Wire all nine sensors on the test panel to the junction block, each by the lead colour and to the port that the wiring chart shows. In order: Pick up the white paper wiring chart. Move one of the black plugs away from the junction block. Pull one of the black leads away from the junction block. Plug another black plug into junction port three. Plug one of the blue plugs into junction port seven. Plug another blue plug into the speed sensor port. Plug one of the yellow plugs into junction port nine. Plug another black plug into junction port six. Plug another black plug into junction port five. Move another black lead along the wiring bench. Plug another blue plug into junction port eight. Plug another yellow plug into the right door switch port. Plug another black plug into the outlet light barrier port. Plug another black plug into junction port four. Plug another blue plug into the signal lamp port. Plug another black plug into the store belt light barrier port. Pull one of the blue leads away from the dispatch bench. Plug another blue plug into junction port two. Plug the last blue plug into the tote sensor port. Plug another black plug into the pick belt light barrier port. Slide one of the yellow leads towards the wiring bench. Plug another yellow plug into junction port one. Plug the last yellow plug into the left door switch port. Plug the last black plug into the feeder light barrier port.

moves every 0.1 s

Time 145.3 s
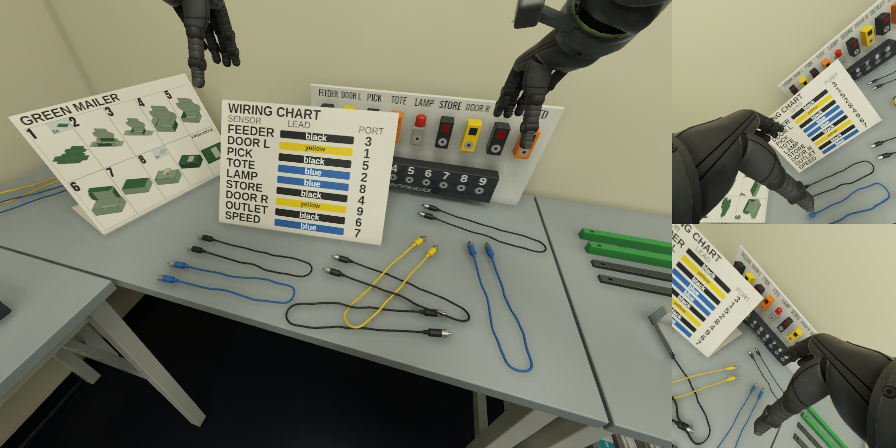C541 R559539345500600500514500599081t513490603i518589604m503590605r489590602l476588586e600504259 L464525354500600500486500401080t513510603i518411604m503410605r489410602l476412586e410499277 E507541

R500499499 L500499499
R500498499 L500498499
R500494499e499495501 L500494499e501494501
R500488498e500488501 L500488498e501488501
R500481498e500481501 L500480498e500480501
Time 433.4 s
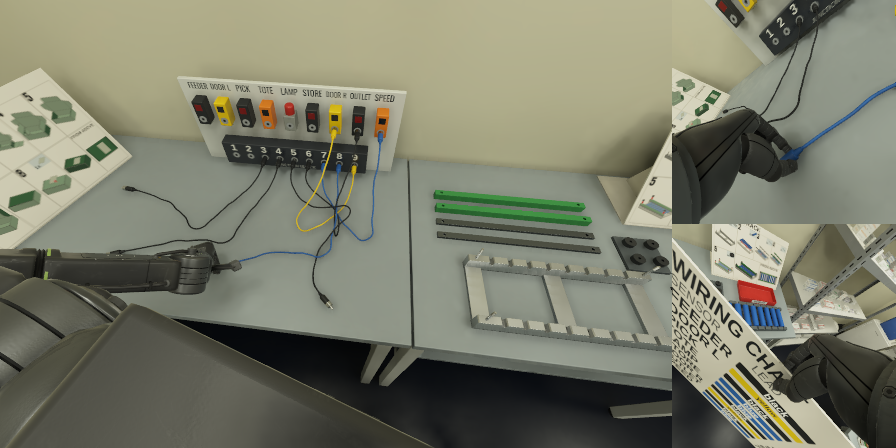C554 R690566214484598490581519556000t512534604i517544605m503543604r489541602l477541591e611529175 L426668338499600504537504407002t512472605i514452606m505463555r492466550l482466544e386575286 E523554

L499495499
L499485499
L499475499i501514494m500499499r500499499l500499499
L499471500
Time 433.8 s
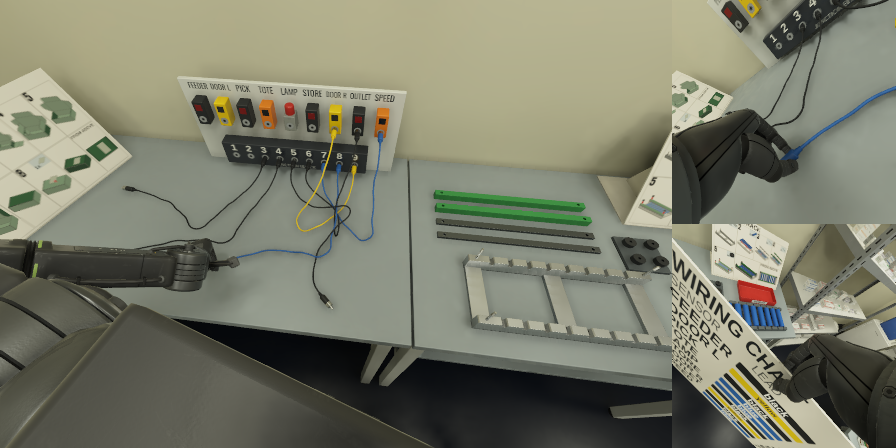C554 R690566214484598490581519556000t512534604i517544605m503543604r489541602l477541591e611529175 L426662338499600504537505407003t513473605i513452606m505463553r492466548l482465543e385571287 E523554

L499475499
hold
Li502513495r500499499
L499499500
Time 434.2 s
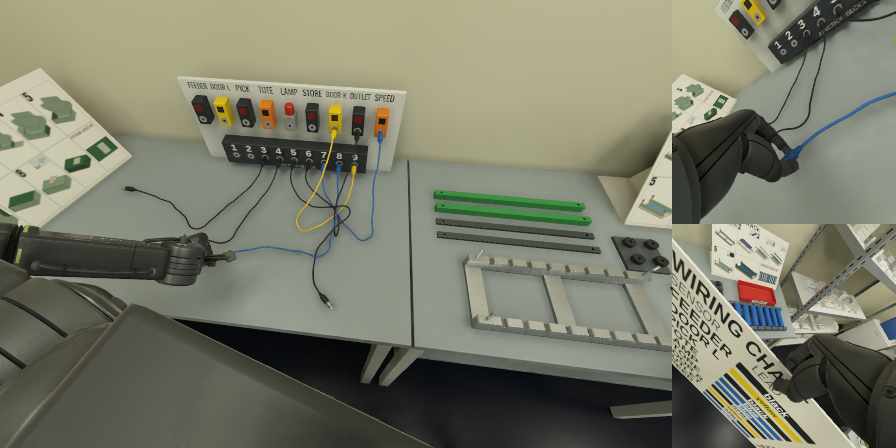C554 R690566214484598490581519556000t512534604i517544605m503543604r489541602l477541591e611529175 L426658338498600504537504407003t513473605i513452605m505462553r492465548l482465543e384564290 E523554

hold
hold
L500498499500506500500
L501497497500512500500
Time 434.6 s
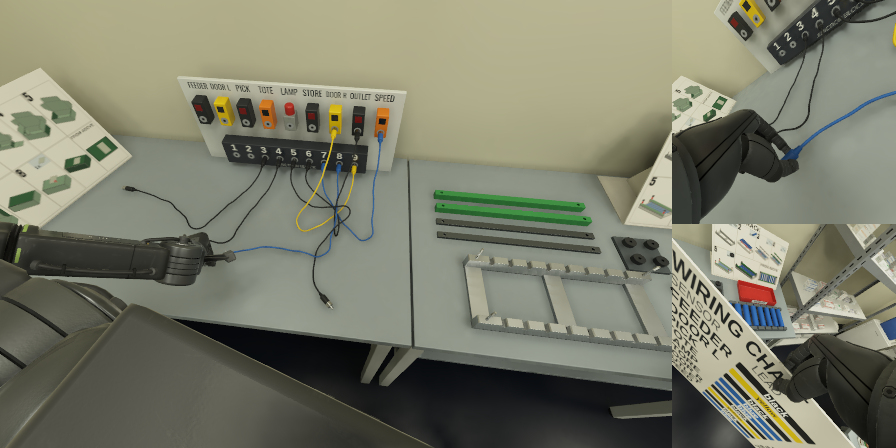C554 R690566214484598490581519556000t512534604i517544605m503543604r489541602l477541591e611529175 L426657338499600504534504406003t513473605i513452605m505462553r492465547l482465543e385564290 E523554

L503496494500520500500
L504495492500526500500
L505495492499530500500
L505494492499532500500
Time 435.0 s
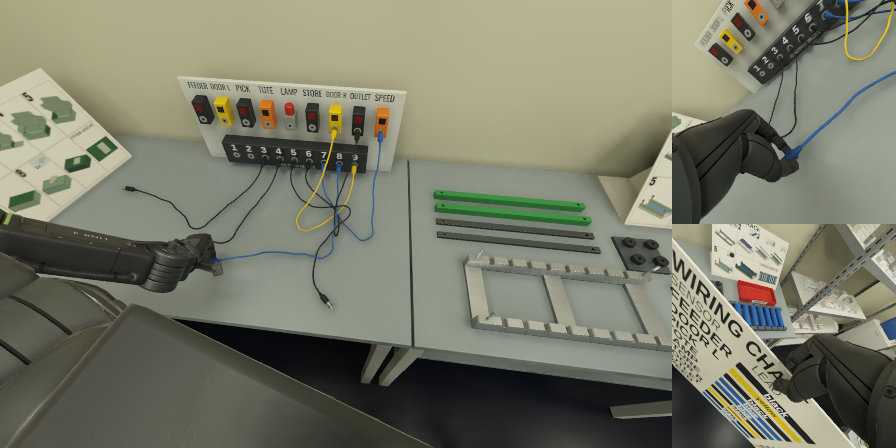C554 R690566214484598490581519556000t512534604i517544605m503543604r489541602l477541591e611529175 L428656336499600504505504400003t513473605i513452605m505462553r492465547l482465543e385556292 E523554

L505495493499533500500
L506495494499533500500
L506495496499532500500
L507495497500532500500
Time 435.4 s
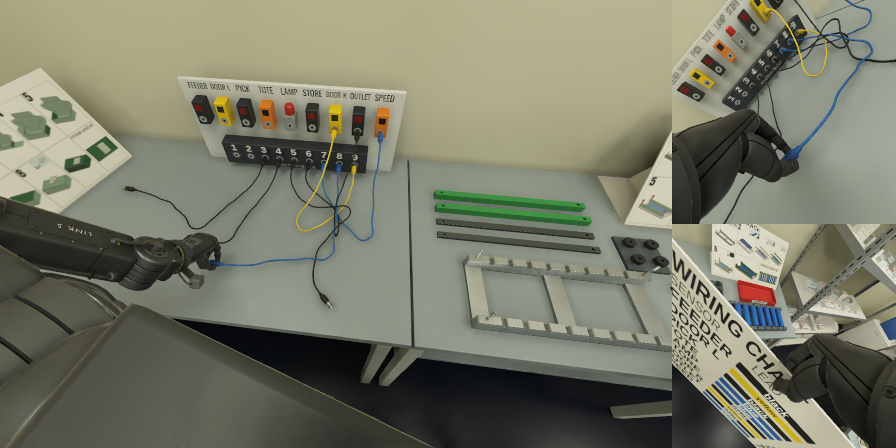C554 R690566214484598490581519556000t512534604i517544605m503543604r489541602l477541591e611529175 L431654334500600504467504406003t514473605i513452605m505462553r492465547l482465543e386548294 E523554

L507496499500532500500
L507497500500533500500
L508497503499533500500
L509497504500531501500
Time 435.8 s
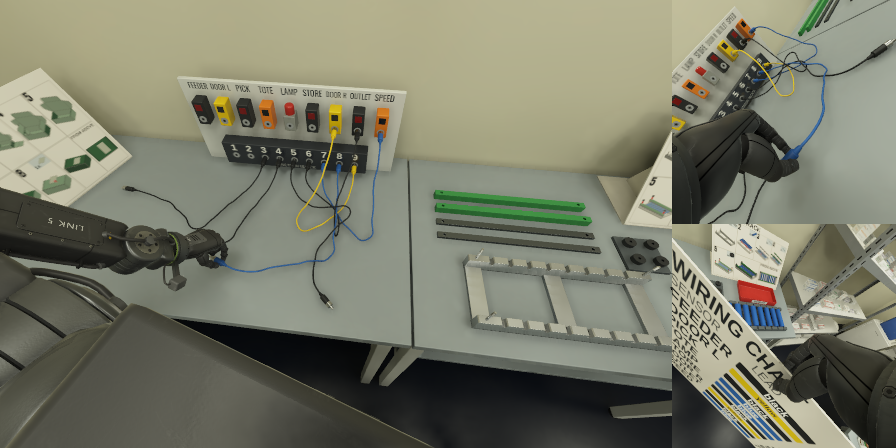C554 R690566214484598490581519556000t512534604i517544605m503543604r489541602l477541591e611529175 L434653334501600503433503425003t514473605i513452605m505462553r492465547l482465543e386546294 E523554

L507498505500525500500
L504500504500518501500t501485495r500499499e494513490
Re499501500 L501501505500512502500e494515489
Re499501500 L502501504500510501500e496514491
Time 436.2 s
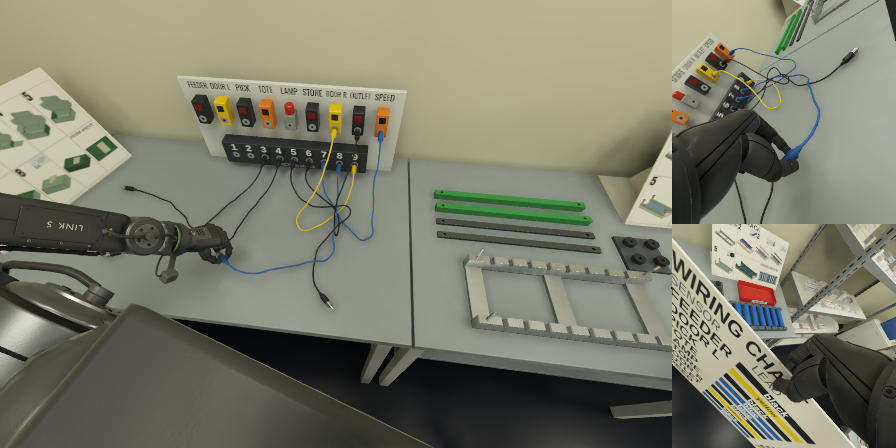C554 R690565214484598490581519556000t512534604i517544605m503543604r489541602l477541591e612529175 L435652336500600503419502441003t513473605i513452606m505462553r492464547l482465543e384549291 E523554

Re500500499 L504500504500511500500e497512494
L506499504500512499500
L509499510500517499500
L512501516500523499500
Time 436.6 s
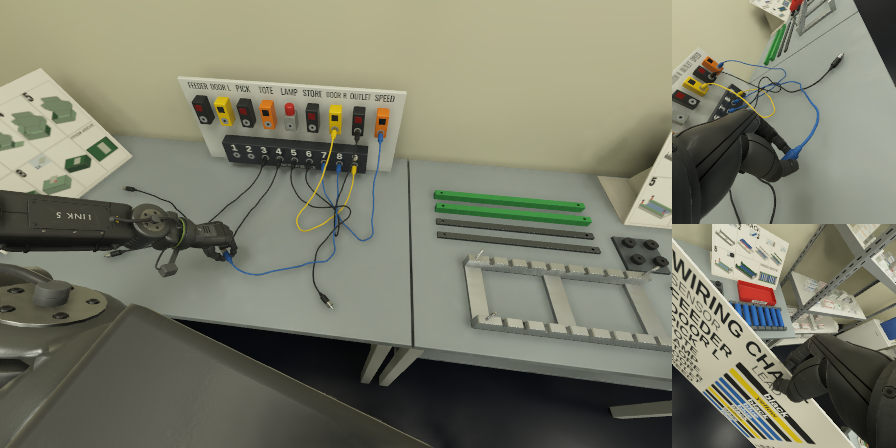C554 R690566214484598490581519556000t512534604i517544605m503543604r489541602l477541591e612529175 L438653338500600502411501455003t513473605i513452606m505462553r492464547l482465543e384554291 E523554

L515503526500529500500
L518505533501532500500
L521509543501531501500
L523512552501529501500
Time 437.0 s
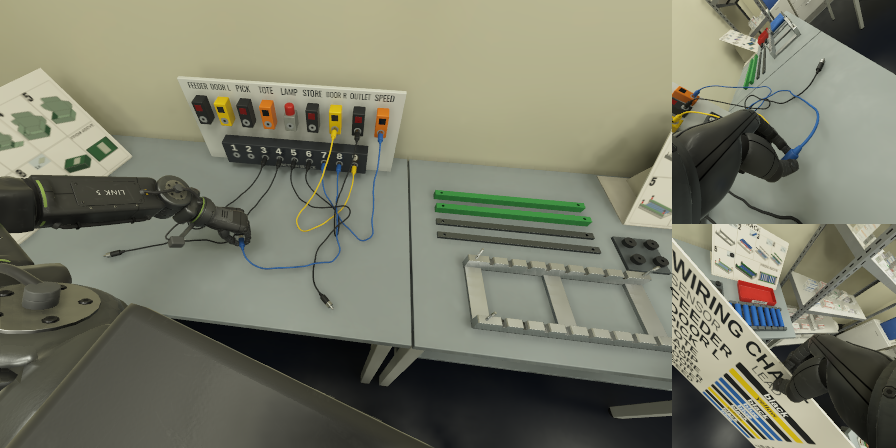C554 R690566214484598490581519556000t512534604i517544605m503543604r489541602l477541591e612529175 L445655350501600503401502490003t513473605i513452606m505462553r492464547l482465543e389563299 E523554

L523514556501523502500
L522516556501518501500
L517518544501512501500
L512520531501507501500
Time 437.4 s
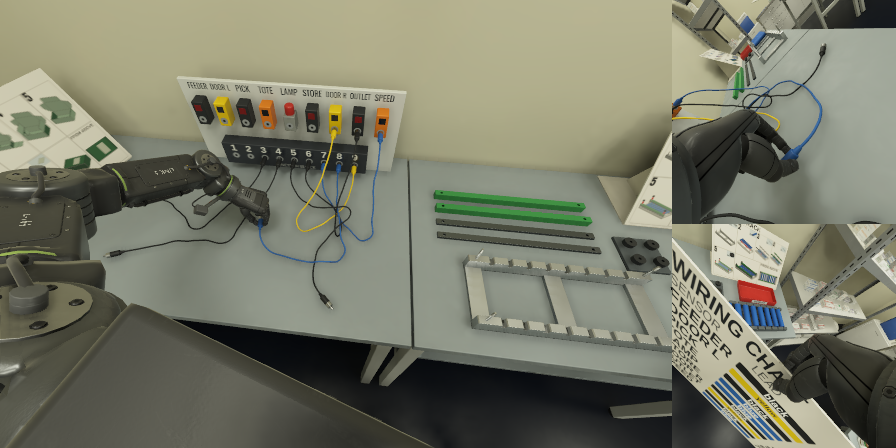C554 R690566214484598490581519556000t512534604i517544605m503543604r489541602l477541591e611529174 L452661367501600503401501511003t513473605i513452606m505462553r492464547l482465543e405577312 E523554

L506521516
L502521508501501501500
L499516502
hold
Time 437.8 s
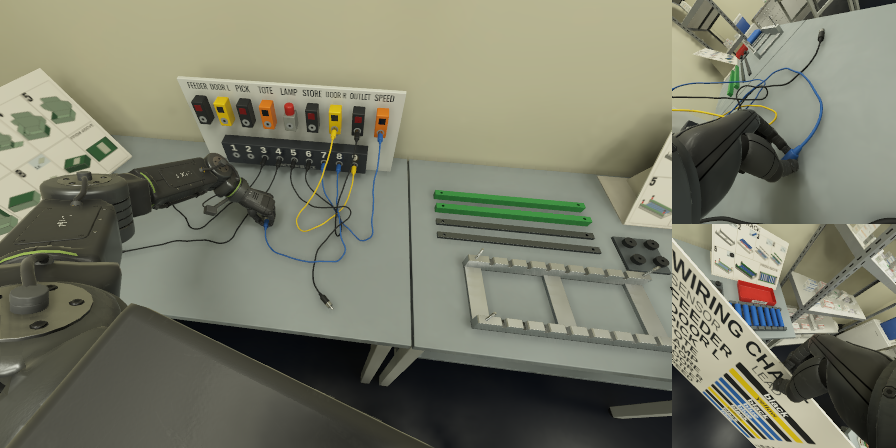C554 R689566214484598490581519556000t512534604i517544605m503543604r489541602l477541591e611529175 L453667370501600503401500513003t513473605i513452606m505462553r492464547l482465543e414583315 E523554

L498504500
hold
hold
hold
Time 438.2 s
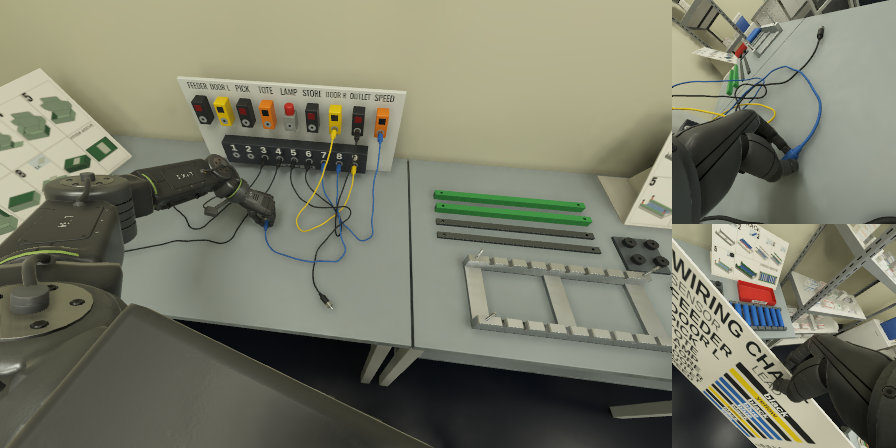C554 R690566214484598490581519556000t512534604i517544605m503543604r489541602l477541591e611529175 L453668370500600503401500513003t513473605i513452606m505462553r492464547l482465543e415584315 E523554

Lt500487496i502512496
L499499499501500500500t500489497i502510497m500500499
L499499499505500499500t500491497i502508497r499500500
L499500498510500499500t500492498i501507498m500500501r500500501
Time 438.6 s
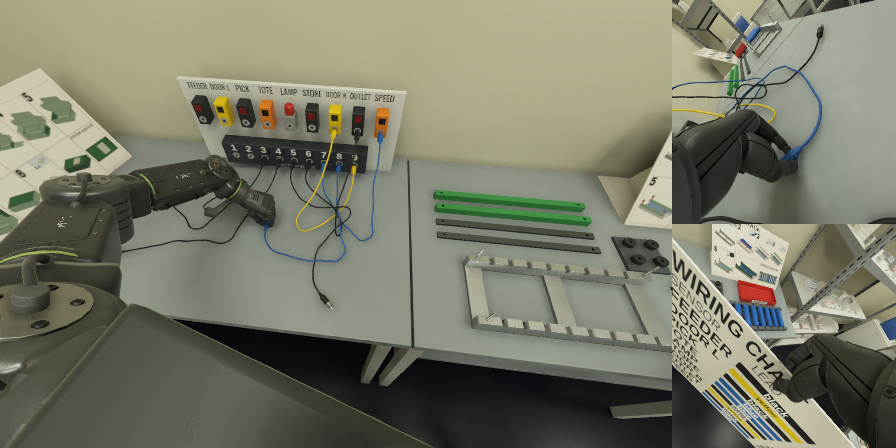C554 R689566214484598490581519556000t512534604i517544605m503543604r489541602l477541591e611529175 L453668370501600506401500513003t512473604i514451606m505462552r491464547l482465543e414583315 E523554

L498500497516500498500t501493498r500501502l501501501
L498500495521500497500t501494498i500506498m500501503r500501502l501501502
L498501495524500497500i501506498r500501502
L498502495526501496500t501495499i501505499m500501503r500500502l500501502
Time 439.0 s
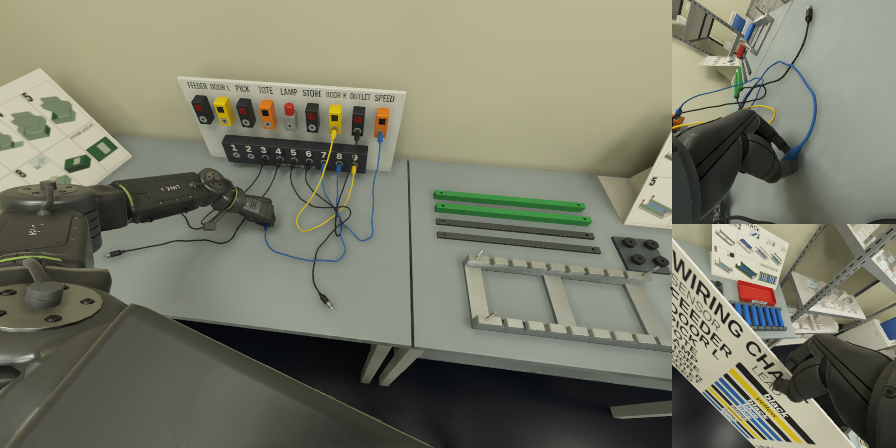C554 R690566214484598490581519556000t512534604i517544605m503543604r489541602l477541591e611529175 L453668370503595530401499513003t512473604i513451606m505463555r492465549l482466545e406582310 E523554

L498502495526501496500r500500502
L499502495526500496500i500504499m500500502
L499503496527500496500r500501501l500500501
L499503496527500497500t501495499m500500501
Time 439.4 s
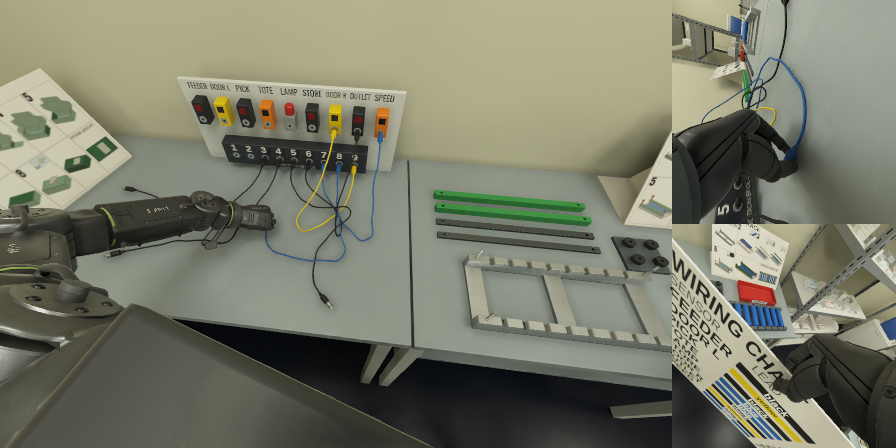C554 R690566214484598490581519556000t512534604i517544605m503543604r489541602l477541591e611529175 L454668370508581557401500514003t512473605i513451606m505463558r492465551l482466546e399584301 E523554

L498503496527500497500r500500501
L497503496526500497500m500500501
L496503497522499497500
L495503498517499498500
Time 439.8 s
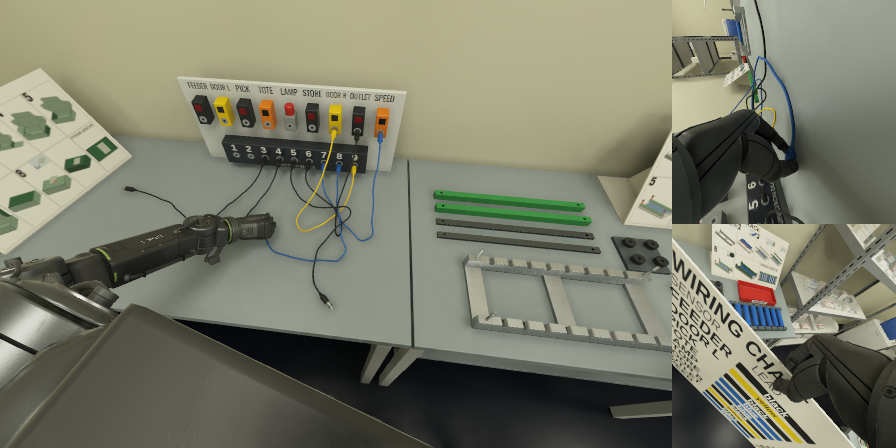C554 R690566214484598490581519556000t512534604i517544605m503543604r489541602l477541591e611529175 L454668370511562578401500514003t513473605i513451606m505463559r492465552l482466547e398595289 E523554

hold
hold
hold
L499500499
